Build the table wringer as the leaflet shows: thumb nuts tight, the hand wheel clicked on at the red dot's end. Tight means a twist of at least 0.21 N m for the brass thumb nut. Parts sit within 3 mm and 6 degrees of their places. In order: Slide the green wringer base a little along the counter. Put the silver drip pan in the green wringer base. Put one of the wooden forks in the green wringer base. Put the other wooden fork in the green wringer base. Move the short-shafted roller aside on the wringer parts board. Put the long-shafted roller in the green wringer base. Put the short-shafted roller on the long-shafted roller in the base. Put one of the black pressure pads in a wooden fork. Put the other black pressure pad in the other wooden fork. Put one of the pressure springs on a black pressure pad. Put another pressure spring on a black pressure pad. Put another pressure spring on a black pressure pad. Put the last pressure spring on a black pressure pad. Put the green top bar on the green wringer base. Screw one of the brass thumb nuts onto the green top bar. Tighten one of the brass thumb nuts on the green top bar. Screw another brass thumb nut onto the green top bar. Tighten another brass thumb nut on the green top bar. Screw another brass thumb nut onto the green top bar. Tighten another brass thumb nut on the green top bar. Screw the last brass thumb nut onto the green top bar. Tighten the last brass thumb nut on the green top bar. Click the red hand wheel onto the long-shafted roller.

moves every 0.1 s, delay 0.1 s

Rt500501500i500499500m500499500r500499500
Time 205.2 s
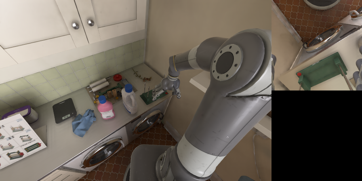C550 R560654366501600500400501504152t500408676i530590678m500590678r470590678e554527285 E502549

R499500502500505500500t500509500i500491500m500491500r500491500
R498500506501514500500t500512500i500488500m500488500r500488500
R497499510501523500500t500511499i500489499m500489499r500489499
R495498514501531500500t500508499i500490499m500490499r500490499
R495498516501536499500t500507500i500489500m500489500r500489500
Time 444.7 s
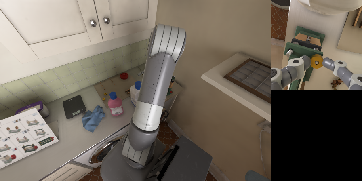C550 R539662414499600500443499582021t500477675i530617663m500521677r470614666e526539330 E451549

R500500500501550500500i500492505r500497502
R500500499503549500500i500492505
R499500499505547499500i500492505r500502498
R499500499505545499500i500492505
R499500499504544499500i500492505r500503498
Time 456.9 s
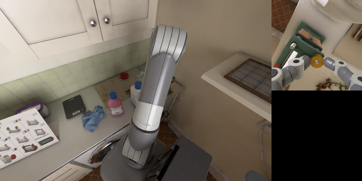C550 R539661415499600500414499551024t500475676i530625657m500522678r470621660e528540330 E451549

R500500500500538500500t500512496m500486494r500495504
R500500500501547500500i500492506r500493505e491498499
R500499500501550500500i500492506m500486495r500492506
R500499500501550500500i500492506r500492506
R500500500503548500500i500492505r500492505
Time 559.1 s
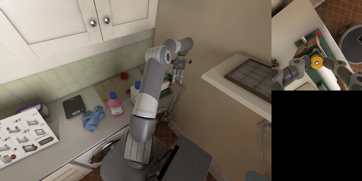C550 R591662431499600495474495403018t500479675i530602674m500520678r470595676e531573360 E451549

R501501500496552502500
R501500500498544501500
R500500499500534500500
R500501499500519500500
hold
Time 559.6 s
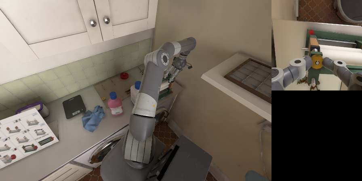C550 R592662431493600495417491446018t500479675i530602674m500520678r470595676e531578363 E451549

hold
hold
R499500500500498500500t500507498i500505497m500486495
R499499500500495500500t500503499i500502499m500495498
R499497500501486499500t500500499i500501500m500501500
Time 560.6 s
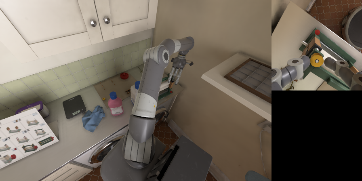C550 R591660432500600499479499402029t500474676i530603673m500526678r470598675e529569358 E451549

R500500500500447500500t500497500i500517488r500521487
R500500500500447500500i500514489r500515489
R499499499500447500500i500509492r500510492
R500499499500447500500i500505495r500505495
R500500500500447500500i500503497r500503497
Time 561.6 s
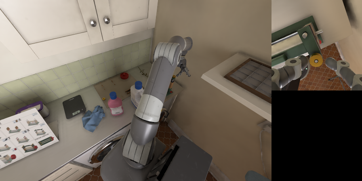C550 R591660430501600501596498529033t500471676i530624657m500527678r470622660e540561349 E451549

R500500499500449500500r500503497
R500499500500450500500
R500499500500450500500
R501500500500449500500
R501500500500450500500
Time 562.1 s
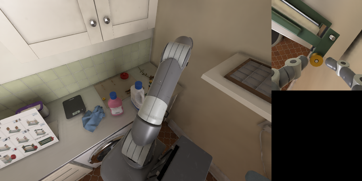C550 R592660430501600502529498596033t500471676i530624657m500527678r470624657e546560345 E451549

R500500500500450500500
R500500500499450500500
R500500500499451500500
R500500500500452500500
R500500500500452500500e513505495
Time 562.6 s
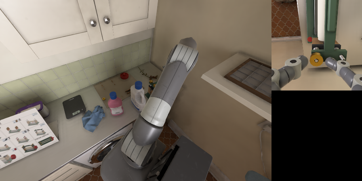C550 R592660430499600501438499578033t500471676i530624657m500527678r470625657e552562342 E451549

R500500499500454500500
R501502499500460500500
R500503500500469501500
R500504500500480503500
R501504500501488504500
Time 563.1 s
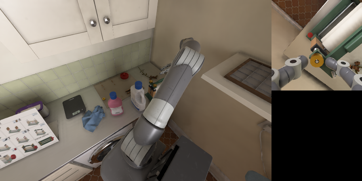C550 R593661431497600500402497522033t500471676i530624657m500527678r470625657e558565341 E451549

R501503500501494505500
R500501500501497505500
hold
hold
hold
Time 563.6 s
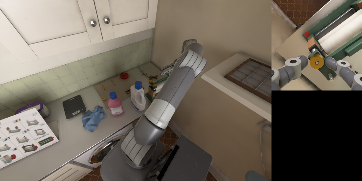C550 R592662431491600501402491515033t500471676i530624657m500527678r470625657e560567341 E451549

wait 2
R501500499500501500500t500506500m500494500
R500500499500503500500t500510500
R500500500500506500500t500505500m500494500
R500499500500509500500m500498500
R499500500500517500500t500503498i500499501m500492497r500499501
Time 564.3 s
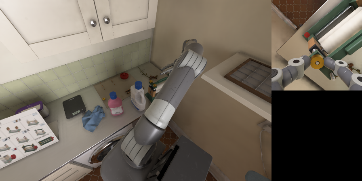C550 R593662431491600502403491524024t500476676i530624657m500523679r470625657e560566341 E451549

R499500500500526499500t500507497i500494505m500486495r500493506
R499499499498535498500t500511496i500493506m500482493
R499499499497541496500i500492506r500492506
R499499500497545496500i500492506r500492506
R499498500497548498500i500492506r500492506
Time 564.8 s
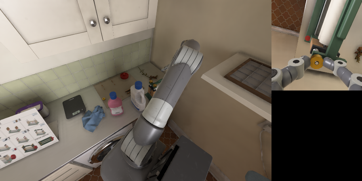C550 R593662430498600503441496580021t500477676i530615664m500521678r470615664e553562342 E451549

R499498500498549499500i500492505r500492505e489497506
R500498500499550499500i500492505r500492505
R500498499500550500500t500511496i500492505m500485495r500492505
R499498499500551500500i500492505r500492505
R500498500500551500500i500492504r500492504
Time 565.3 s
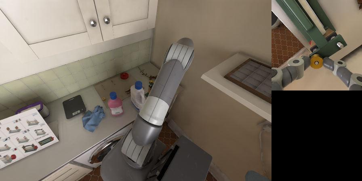C550 R592662429500600502533499594021t500476676i530603672m500521678r470603673e546561345 E451549

R499498500500551500500i500493504
R499498500500551500500i500494503r500496502
R499498500500550500500r500496501
R499498500500550500500
R500498500500552500500
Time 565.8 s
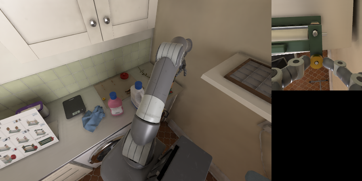C550 R591662430501600501597499524021t500476676i530595676m500521678r470594676e539562350 E451549

R500498500500553500500e492506508
R500499500500553500500m500485495
R500499500500554500500
R500499501500554500500
R500500501500553500500
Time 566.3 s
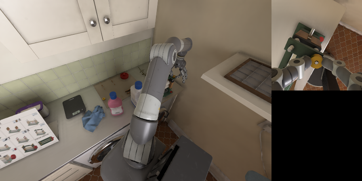C550 R591662431501600499570499429019t500478675i530595676m500519678r470594676e534565355 E451549

R500500500500553500500
R500500500500554500500
R501500501497554500500
R501500501495553501500
R501501501495553501500e506519509
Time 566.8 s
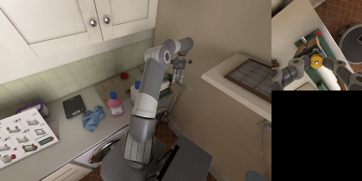C550 R592662431498600495474495404021t500477675i530595676m500521678r470594676e530573361 E451549

R501501500496552501500
R501500499498544501500
R501501499500533501500
R500500499500518501500
R500500500500506500500t500510497m500482492
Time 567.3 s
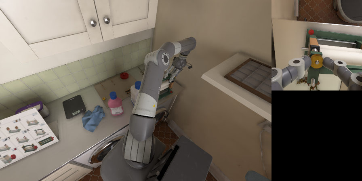C550 R592662431493600495417491445021t500477675i530595676m500521679r470594676e531577363 E451549

hold
hold
R500499500500498500500t500507498m500486495
R500498500500495500500t500503500m500495499
R500497500501486499500t500499500m500501500
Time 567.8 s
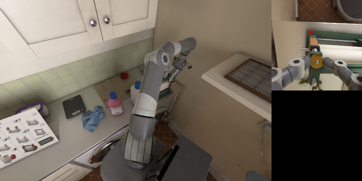C550 R592662431493600495418492443022t500477676i530595676m500522679r470594676e531577363 E451549

R499495499503476497500t500498500m500502500
R499495499504463497500t500497499m500503499
R499496499504452497500t500496500m500503500
R500499499502447498500t500496500i500504498m500504500r500504498
R500499500501447499500i500512494r500512494
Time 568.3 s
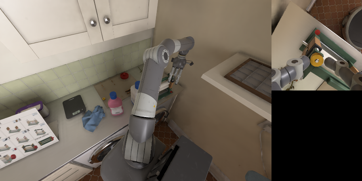C550 R592660431500600499480499402030t500473675i530595676m500526679r470595676e529569359 E451549

R499499500500447500500i500517491r500516491
R499500500500447500500i500516490r500520488
R500500500500447500500i500513490m500500499
R500499500500447500500t500499500i500511492r500510494
R500500499500447500500i500510492r500508494
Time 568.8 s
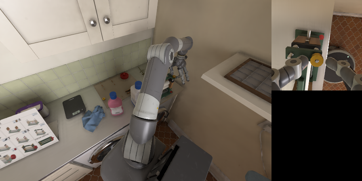C550 R591660431502600500574499433033t500471676i530618663m500527678r470619662e533565354 E451549

R499500499500447500500
R499500500500447500500r500503497e513493490
R500499500500448500500r500503497
R500499499500448500500i500501499r500504496
R500500499500449500500
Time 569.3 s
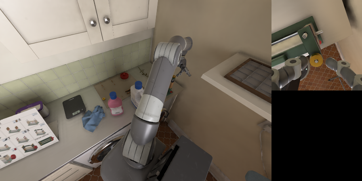C550 R591660430501600501596498529034t500471676i530624658m500527678r470621660e539561349 E451549

R500499500500450500500
R500499500500450500500r500505496
R500500499500450500500
R500500499499449500500r500503497
R500500500499449500500
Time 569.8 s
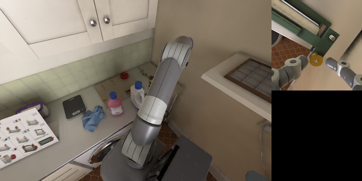C550 R592660430500600501529499596034t500471676i530624657m500527678r470625656e546560345 E451549

R501500500500450500500r500499500
R501500500500451500500e515503493
R500500499500451500500
R500500500500451500500r500501500
R500500500500452500500r500500501
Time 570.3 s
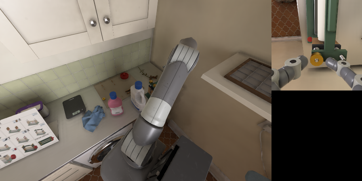C550 R592660430499600501438499578034t500471676i530624657m500527678r470625656e553562342 E451549

R500501500500454500500r500500501
R501502500500460500500
R500502501500469501500
R500503500500480502500r500501499
R500504500501488504500
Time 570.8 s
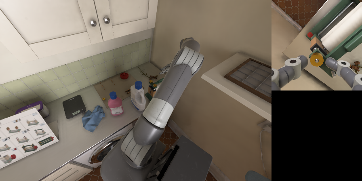C550 R592661431497600500402497522034t500471676i530624657m500527678r470623658e557565342 E451549

R501503500501494505500
R501501499501498505500
hold
R500500500
R500500500500500500500
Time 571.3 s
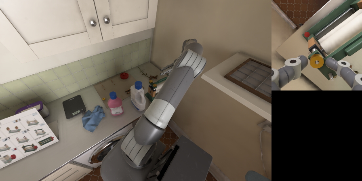C550 R592662431491600501402491516034t500471676i530624657m500527678r470623658e560567342 E451549

hold
Rt500505500m500495500
R500500500500501500500m500496500
R500500500500503500500t500503499i500498501m500495499r500500499
R500500500500506500500t500503500i500501500m500497500r500501499
R499500499500511500500t500504500m500496500r500502498
